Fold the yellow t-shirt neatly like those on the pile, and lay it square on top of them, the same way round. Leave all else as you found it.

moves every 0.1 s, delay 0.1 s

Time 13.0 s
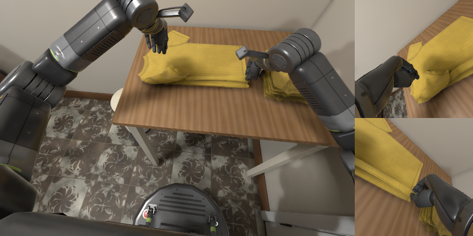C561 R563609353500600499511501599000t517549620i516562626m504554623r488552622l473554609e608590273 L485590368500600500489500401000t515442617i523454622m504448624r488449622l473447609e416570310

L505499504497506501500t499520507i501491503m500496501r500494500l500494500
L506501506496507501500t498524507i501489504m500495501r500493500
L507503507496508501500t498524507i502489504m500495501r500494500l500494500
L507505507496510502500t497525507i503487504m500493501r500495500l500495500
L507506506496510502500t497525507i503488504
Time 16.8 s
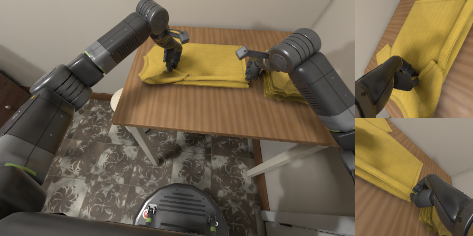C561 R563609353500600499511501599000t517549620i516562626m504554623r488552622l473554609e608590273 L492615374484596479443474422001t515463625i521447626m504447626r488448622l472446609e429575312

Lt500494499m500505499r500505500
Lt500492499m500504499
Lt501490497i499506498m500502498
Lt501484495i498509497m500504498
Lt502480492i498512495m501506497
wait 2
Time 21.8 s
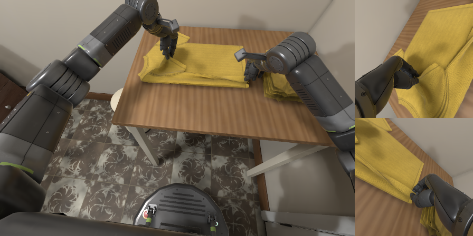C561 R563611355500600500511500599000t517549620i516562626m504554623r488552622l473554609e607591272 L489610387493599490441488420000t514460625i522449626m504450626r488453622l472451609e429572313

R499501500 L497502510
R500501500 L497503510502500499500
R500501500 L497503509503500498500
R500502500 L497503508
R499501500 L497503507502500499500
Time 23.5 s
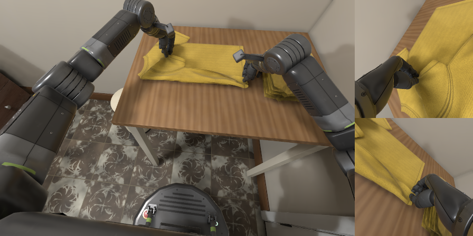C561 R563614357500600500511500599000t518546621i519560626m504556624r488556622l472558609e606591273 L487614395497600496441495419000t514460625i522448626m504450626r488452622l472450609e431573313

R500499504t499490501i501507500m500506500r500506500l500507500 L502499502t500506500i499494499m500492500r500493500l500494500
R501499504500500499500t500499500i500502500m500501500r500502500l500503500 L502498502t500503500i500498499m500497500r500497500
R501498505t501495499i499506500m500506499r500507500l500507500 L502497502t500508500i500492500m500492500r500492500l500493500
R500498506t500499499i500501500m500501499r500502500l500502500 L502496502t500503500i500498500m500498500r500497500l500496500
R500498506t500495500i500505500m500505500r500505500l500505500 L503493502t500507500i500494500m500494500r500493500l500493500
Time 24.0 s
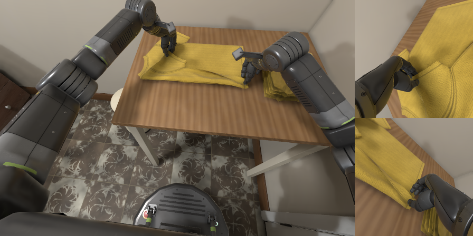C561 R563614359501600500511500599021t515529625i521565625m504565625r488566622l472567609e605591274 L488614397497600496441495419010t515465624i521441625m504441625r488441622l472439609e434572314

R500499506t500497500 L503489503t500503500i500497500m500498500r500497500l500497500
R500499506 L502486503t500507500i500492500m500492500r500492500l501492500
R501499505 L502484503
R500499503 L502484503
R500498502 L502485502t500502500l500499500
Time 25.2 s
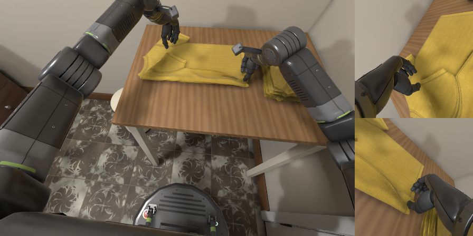C561 R564614364501600500511500599031t515524624i521570625m504570625r488570622l472572609e603590277 L491605400497600496441495419030t515476624i521430625m504430625r488430622l473428609e439566316

hold
hold
hold
R501498503
R502496506
R501494509500500501500
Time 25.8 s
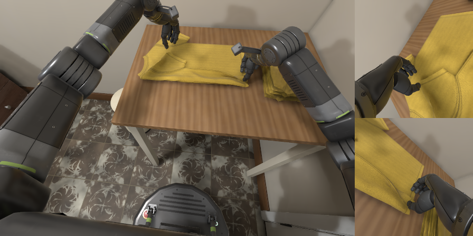C561 R564614365501600500511500599031t515524624i521570625m504570625r488570622l472572609e602590277 L491605400497600496441495419030t515476624i521430625m504430625r488430622l473428609e439566316

R501494511
R502493512
R501491512t500499500i500501500l500501500
R501490512
R501490511
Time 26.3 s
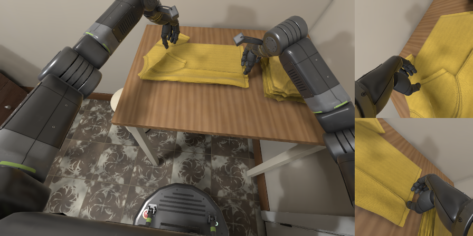C561 R565611371500600500511501599031t515524624i521570625m504570625r488570622l472572609e600587281 L491605400497600496441495419030t515476624i521430625m504430625r488430622l473428609e439566316

R501490510
R501489509
R501490508
R500491506
hold
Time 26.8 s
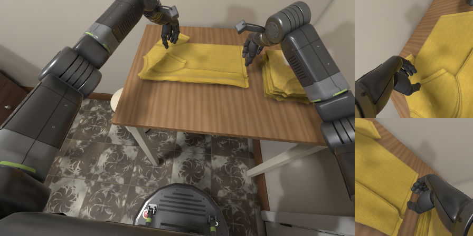C561 R565606377500600500511500599032t515523624i521571625m504570625r488570622l472573609e597583286 L491605400497600496441495419030t515476624i521430625m504430625r488430622l473428609e439566316

R500497500
R500498499
hold
B501500500
B507500500
B519500500
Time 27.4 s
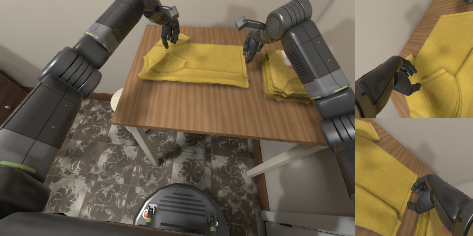C561 R565605378500600500511500599032t515523624i521571625m504570625r488570622l472573609e596583287 L491605400497600496441495419030t515476624i521430625m504430625r488430622l473428609e439566316

B532500500
B541500500
B544500500
B544500499
B538500499
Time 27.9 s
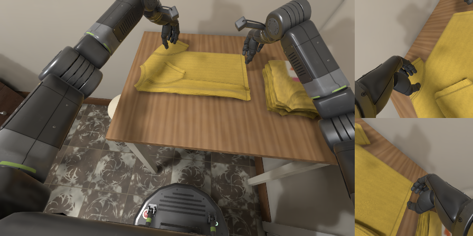C561 R565606378500600499511501599032t515523624i521571625m504570625r488570622l472573609e596583286 L490606400497600496441495419030t515476624i521430625m504430625r488430622l473428609e439566316

B527500500
B513500500
hold
hold
hold
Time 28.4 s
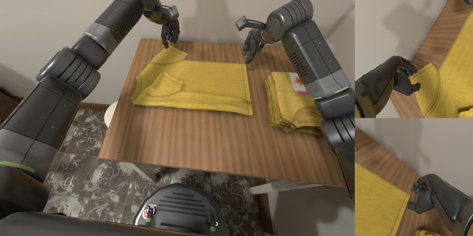C561 R565605377500600500511500599032t515523624i521571625m504570625r488570622l472573609e597583285 L490605399497600496441495419030t515476624i521430625m504430625r488430622l473428609e438566315

hold
hold
hold
hold
hold
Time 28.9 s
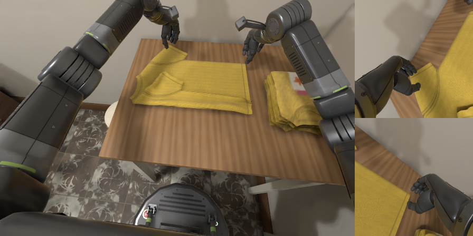C561 R565605378500600500511500599032t515523624i521571625m504570625r488570622l472573609e596583286 L491605400497600496441495419030t515476624i521430625m504430625r488430622l473428609e439566316

hold
hold
R499501499 L499499501500498500500
R498503498 L498500504501496499500t500501500
R498505498 L498501505502494499500
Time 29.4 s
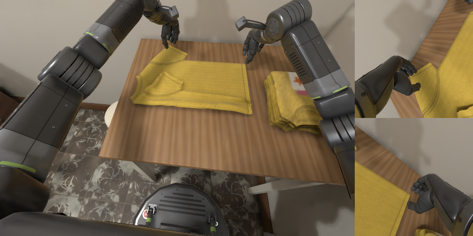C561 R565605378500600500511500599032t515523624i521571625m504570625r488570622l472573609e596583286 L490605400497600496442495419030t515476624i521430625m504430625r488430622l473428609e439566316

R498506498 L497503505501493499500
R499508498 L498505506501493499500
R499508499 L498507506502493500500i500499500m500499500r500499500l500499500
R499508499 L498508505502492500500
R499508499 L498508504502492499500
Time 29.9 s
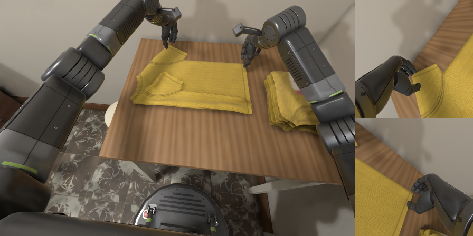C561 R565609377500600500511500599032t515523624i521571625m504570625r488570622l472573609e596585285 L490607404499600498451498413031t515476624i521430625m504430625r488430622l473428609e440567316

R500508499 L498509503501493499500
R500507499 L499510503501495500500
R500506499 L499510502501497500500
R499505499 L499509501500498500500
L499505500500498500500
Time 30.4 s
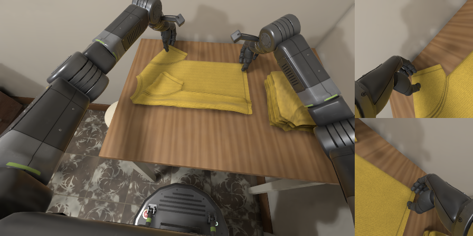C561 R565614377500600500511500599032t515523624i521571625m504570625r488570622l472573609e596587284 L489614407500600500463500407032t515476624i521430625m504429625r488429622l473427609e442569315

hold
hold
hold
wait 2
R501498499 L500498498
hold
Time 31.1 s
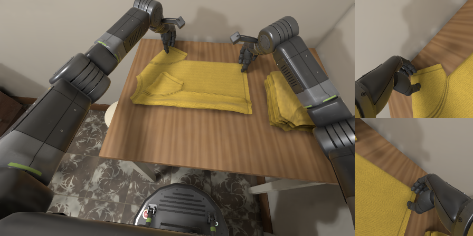C561 R564615377500600500511500599032t515523624i521571625m504570625r488570622l472573609e596587284 L489615407500600500464500407032t515476624i521430625m504429625r488429622l473427609e443570315

hold
L499499498
hold
hold
R500500499
R500501499 L500500499
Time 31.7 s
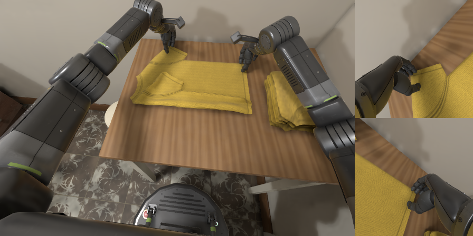C561 R565615377500600500511500599032t515523624i521571625m504570625r488570622l472573609e596587284 L489615407500600500464500407032t515476624i521430625m504429625r488429622l473427609e442570315

R500502499 L500502499
R499502499 L500502498
R499502499 L499502498
R499503499 L499502499
R500503499m500501500 L499503499
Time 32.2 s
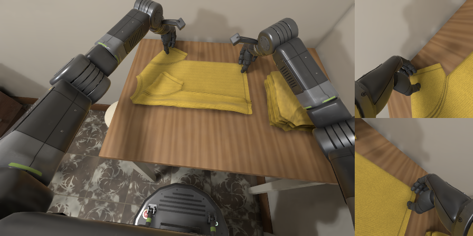C561 R565616377500600500511500599032t515523624i521571625m504570625r488570622l472573609e596588284 L489616407500600500464500407032t515476624i521430625m504429625r488429622l473427609e443570315

R500504499
Rt500503500i500499500m500499500r500496500l501496500 L499503498t501499500r500504500l500503500
R499504498t501509498i500496499m500498499r500495500l501494500 L499503497t501493499i500503500m500502500r500505500l500505500
R499504497t502516496i500492498m500496499 L498503497t501486497i500506499m500503499
R500503497t502516496i500492498m500496499r500497500 L498504497t502484496i500508498m500505499r500502500
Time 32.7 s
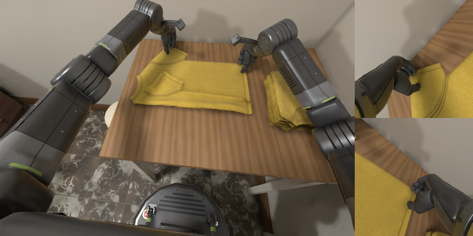C561 R565617378500600500511500599029t515525624i521569625m504569625r488567622l473569609e596588284 L489616407500600501464501407030t515475624i521430625m504430625r488432622l473430609e443571316

R500502497 L498503496t501487497i500507499m500504499r500502500l500502500
R500502496t500505499i500497500m500498500r500498500l500498500 Li500505499m500504499r500503500l500502500
R500502495t500503500i500497500m500498501r500498500l500497500 L498503496t500496499i500504500m500503500r500503500l500503500
R499502496t500503500i500497500m500498501r500498500 L498503496t500497499i500504499m500503500r500503500l500503500
R499503496t500503500i500497500m500497501r500497500l500497500 L498502496t500497499i500503500r500503500l500503500
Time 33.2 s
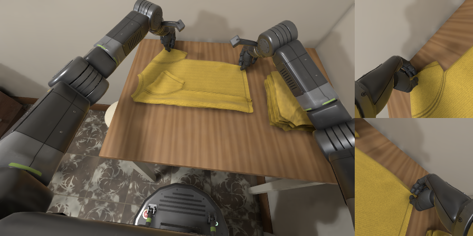C561 R565617376500600501511499599006t517541620i521561623m504564623r488563622l473565609e596589283 L489617406500600501464501407005t516458620i521439623m504436623r488436622l472434609e441572315

R499503496t500503499i500497499m500497500r500497500l500497500 L498503496i500503500m500502500l500503500
R499503496t500503499i500496499m500497500r500497500l500497500 L498503496t500498500m500502500r500502500
R499503496t500504499r500497500 L498503496t500497500i500503500m500502500r500502500l500502500
R499503496 L498503496t500496499m500502500r500502500l500502500
R499503496i499496500l500499500 L498504496i500504499m500502500r500502500
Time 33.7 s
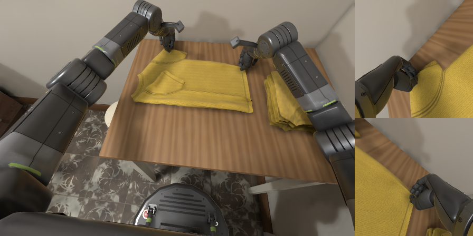C561 R565617376500600501511499599001t517543620i521559623m504560623r488559622l473561609e597589283 L488617405500600501464501407001t516456620i521442623m504439623r488440622l472438609e439572315

R499503496m500498500r500499500l500498500 L498504496t500495499m500503500r500502500l500502500
R500503496t500505498i500495499 L497504496
R500504496i500495498m500497500r500498500l500498500 Li500505499r500502500
Rt500506498i500494498 L498504497t501495498m500502500l500502500
Lt501494498i499506499r500502500
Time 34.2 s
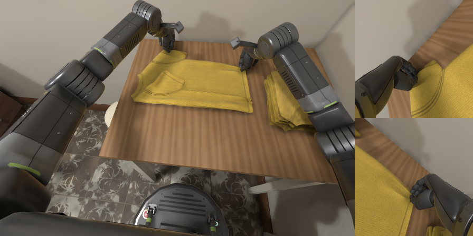C561 R565617375500600501511499599001t516543621i521558624m504559624r488557622l473559609e597590282 L488617404500600501464501407000t516455621i521441624m504442624r488443622l472441609e438573314

Lm500503500
Li500507498l500501500
Lt501493497i500507498r500501500l500501500
Lt501492497m500502499r500502500l500502500
Lm500502499
hold
R500502498 L498501497i500507498m500502499
R500500497499499499500 L498496495
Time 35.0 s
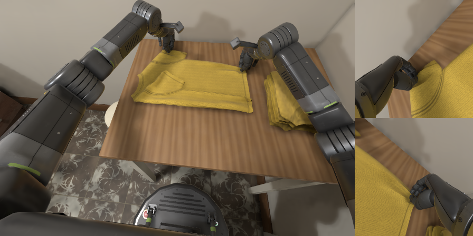C561 R565617375500600501511499599000t516543621i521558624m504558624r488556622l473558609e597590282 L488617404500600501464501407000t516455621i521442624m504444624r488446622l472444609e438573314

R499498497t500507498 L498491494
R499496496500500500500m500497500l500499500 L499486493500499500500i499507498
R499495496501500500500r500499500 L499484492501498500500m500502500
R500494496502500500500i500493498m500497499l500499500 L499485491501498500500t501492497
R500494496502500500500t501507497r500498500l500499500 L499486491501498499500t501491497i499508498r500501500l500501500
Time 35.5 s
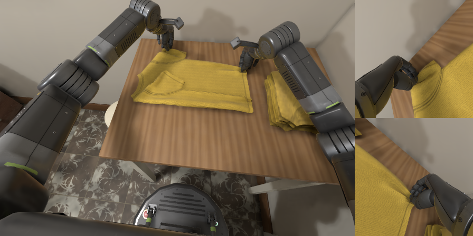C561 R564616373501600501510499599000t516543621i521558624m504558625r488556622l472557609e598589281 L487612401500600501466501406000t516455622i521443625m504445624r488447622l472445609e434573314

R499494496m500496499 L498487491501498499500i499508497m500502499
R499495497502500500500t500508497l500499500 L499488490501499500500t501490496r500501500
R499495497i499493498 L499488490502498500500i500509497m500503499r500501500l500501500
R500496497501500500500l500499500 L499490492
R500497498t500509497i499492498r500499500 L499495495
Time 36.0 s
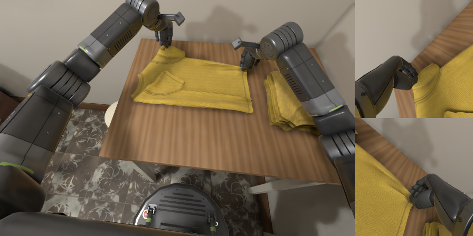C561 R564613372500600504510496599000t516543622i521558624m504557625r488554622l472556609e599590280 L487605396500600504469504405000t515455622i521443625m504445624r488448622l472446609e428573313

hold
Rm500496499l500499500
Rt501510496i500492497r500499500
Ri500491497l500499500
Rm501496498
hold
R499496498502500499500r500499500l500499500 L500492495501499499500
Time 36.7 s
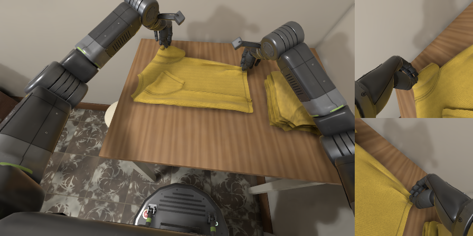C561 R564613372500600504510495599000t516543622i521557625m504556625r488552622l472554609e600590280 L487604396500600504469504405000t515455622i521443625m504446624r488448622l472446609e428573313

R499492496504500499500 L500484489502498498500
R499491494505500500500 L498482485503497498500
R499493494504500500500 L498485483503497499500
R499495494503500499500 L498488483502497499500
R500495494503500499500 L498490483502496499500
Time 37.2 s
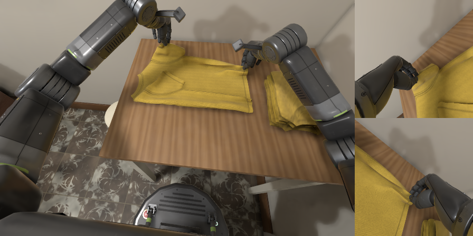C561 R564610370501599511510489599000t516543622i521557625m504556625r488551622l472553609e602590278 L487598390503600508473509404000t515455622i521443625m504446624r488448622l472446609e423573311

R499496493504500500500 L498490482503496500500e489500497
R499496493504500500500 L498491481503496500500e489499497
R499497493504500500500 L498492480502496499500
R499496494504500500500 L498494481502496499500
R499497494504500499500 L498496481503497500500
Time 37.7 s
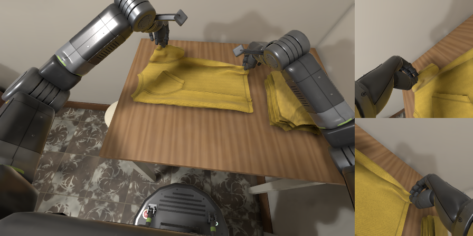C561 R564608367502598518510482598000t516543622i521557625m504556625r488551622l472553609e604592274 L486592380503599514482514403000t515455622i521443625m504446624r488448622l472446609e417574309

R499498493504500499500 L497497481503496500500
R499499493504500500500 L498498480503496499500
R500498493504500500500 L498499480503496499500
R499499493503500499500 L498500480503496500500
R499500494504500499500 L498502480502496500500
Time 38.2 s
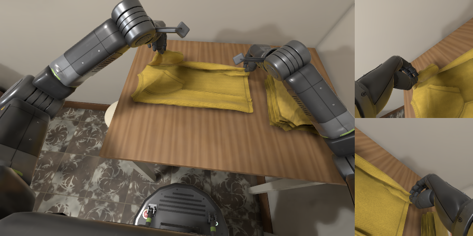C561 R564607364503597525510475596000t516543622i521557625m504556625r488551622l472553609e606594270 L485592371503598520488520403000t515455622i521443625m504446624r488448622l472446609e412577306

R499501494504500500500 L498504481502497500500
R499500493504500500500 L498505482503497500500
R499501493503500500500 L498506482503496500500
R499502494503500500500 L498507482502496500500
R499502495503500499500 L499509483502497500500e497505495
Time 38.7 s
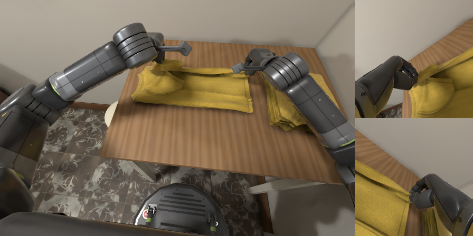C561 R563608361503595532510468594000t516543622i521557625m504556625r488551622l472553609e608596266 L484595360502597526496526403000t515455622i521443625m504446624r488448622l472446609e410581303

R499502494503500499500 L499510484503497500500
R499502494504500500500 L499510484502497500500
R500503495503500500500 L498511485502497501500
R500503495503500499500 L499513486502497501500
R499504495 L499513487502497500500
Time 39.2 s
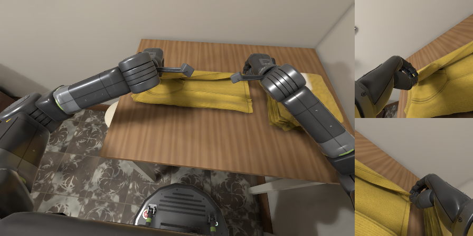C561 R563610359504592538510462592000t516543622i521557625m504556625r488551622l472553609e609599262 L483601352500595530501530405000t515455622i521443625m504446624r488448622l472446609e409585301

R499504496502500500500 L499514488502498500500
R499503497503500500500 L498514489502498500500
R500502497 L499510492
hold
hold
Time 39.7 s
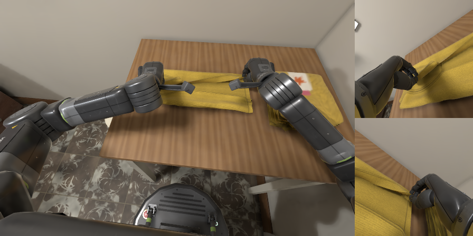C561 R563612358505591541509459591000t516543622i521557625m504556625r488551622l472553609e610601259 L483608347499594533505533406000t515455622i521443625m504446624r488448622l472446609e408590297

hold
R499499499
R499499499
R499500499
hold
R499499499
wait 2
L499500498
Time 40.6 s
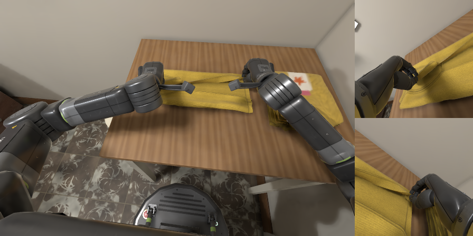C561 R563613358505591541509459591000t516543622i521557625m504556625r488551622l472553609e609601259 L483608347499594533505533406000t515455622i521443625m504446624r488448622l472446609e408590297

R500499497501500500500 L499503495501499500500
R499500495 L499505492501498501500
R499500494e503499497 L499505491501498501500
R499500494e504498497 L499504491
R499499495t500507498i500493498m500498499r500502500l500502500 L499502493t501494498i499506498m500501500r500499500l500499500
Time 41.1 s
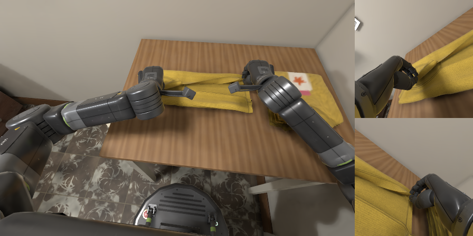C561 R562613356505591542510458590000t516543622i521557625m504556625r488551622l472553609e610601258 L482610345497594534507534406000t515455622i521443625m504446624r488448622l472446609e408592296

R499499495t499498501i500499500m500502500r500506500l500506500 L499501495t500503501i500501499m500498500r500495500l500495500
R500498495498500500500t499491502i500503500m500505500r500508500l501507500 L499499496499500500500t500511502i500497500m500494501r500492500l501494500
R500498494496500500500m500503500l500506500 L499498495498500500500t500510502i500498500m500496501l500494500
R499497493495500501500t499489501i500507500m500506500r500507500l500508500 L499497493497500499500t500512502i500493501m500493501r500492500l500493500e499496502
R499497493494500501500t500496500i500503500m500502500r500503500l500504500 L499497492496500499500t500504500i500497500m500498500r500497500l500496500
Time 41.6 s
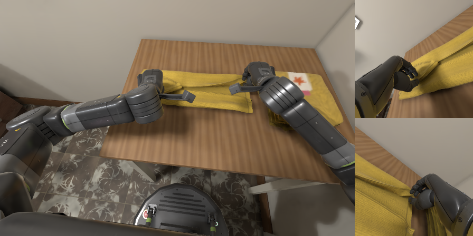C561 R562613353504592538510461592010t515535624i521560625m504560625r488559622l472561609e611600257 L482611342497595532507532406009t515465624i521441625m504441625r488440622l472439609e408593296

R499497492493500501500t500494500i500505500m500506500r500506500l500506500 L498497491494500500500t500506500i500494500m500494500r500494500l500493500
R498497492493500501500t500498500i500502500m500503500r500503500l500503500 L498498490493500500500t500501500i500499500m500499500r500499500l500498500
R498497491492500501500t500495500i500505500m500505500r500506500l500505500 L499497489493501500500t500505500i500495500m500495500r500495500l500494500
R498496490491500501500t500497500i500503500m500502500r500503500l500503500 L499497489493501500500t500502500i500498500m500498500r500498500l500498500
R499495490492500500500t500496500i500504500m500504500r500504500l500504500 L498496489493500499500t500505500i500495500m500495500r500495500l500495500
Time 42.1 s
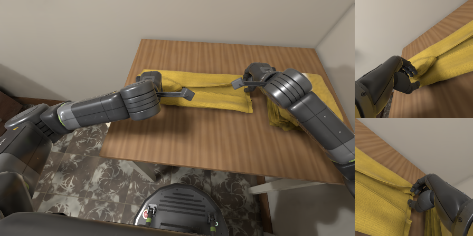C561 R562612349502597525510475596024t515528624i521566625m504567625r488567622l472569609e611598260 L481610336498598521506521402022t515472624i521434625m504434625r488434622l472431610e408592296

R499494489493500500500 L498494488493499499500t500502500i500498500m500498500r500498500l500499500
R498491489492500501500t500497500i500503500m500503500r500503500l500503500 L499492488493500500500t500504500i500497500m500496500r500496500l500497500
R498488489491500501500 L499489489493500500500i500498500r500498500
R499486490492500501500 L498486491493500499500e502489509
R499483492493500501500 L498483492494500499500e500483511
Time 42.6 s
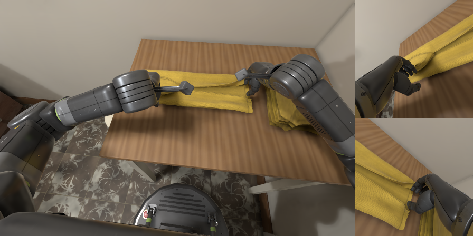C561 R561608342501599510511490599032t515524624i521570625m504570625r488571622l472573609e611595264 L481606330499600508507508401032t515476624i521430625m504429625r488429622l472428610e410591298

R499483494493500501500 L499483494494500500500e499479512
R499485495493500500500 L500485496495500500500e498477511
R499491497496500500500 L499491498e498485506
Le499494502
R500499499
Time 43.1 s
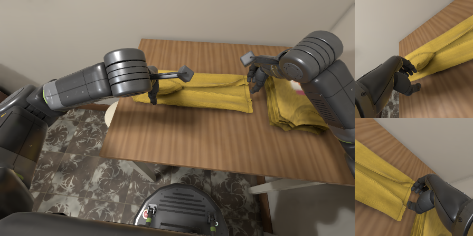C561 R560601340500600500511500599032t515523624i521571625m504571625r488571622l472573609e610591269 L480599328500600500507500400032t515477624i521430625m504429625r488429622l472427610e409581303

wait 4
R501499499
hold
R500499500
hold
R499499499
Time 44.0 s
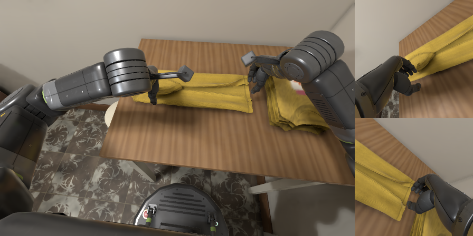C561 R561602340500600500511500599032t515523624i521571625m504571625r488571622l472573609e610591269 L480599328500600500507500400032t515477624i521430625m504429625r488429622l472427610e409581303

R499499501499500500500t500498500i500502500m500502500r500502500l500502500 L501499502499500500500t500502500i500498500m500499500r500498500l500498500
R498499504498500500500 L504499505498502500500e501494503
R497498507497500500500t500495500i500504500m500504500r500504500l500504500 L506499509497503500500t500504500i500496500m500496500r500496500l500496500e500488505
R497498509496500501500 L507500511497503500500e499484506
R497498511496500501500t500495500i500505500m500505500r500505500l500505500 L507500512496504500500t500505500i500496500m500495500r500496500l500495500e499483506
